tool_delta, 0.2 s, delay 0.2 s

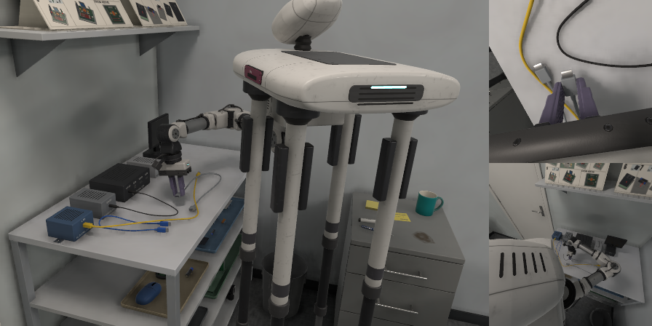R -214 626 1297, 16 98 -7, -94 17 29, 19. Base. Camera 686, 2 36 93, 100 -4 0

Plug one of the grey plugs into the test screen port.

R479524480491502527481 B500500500
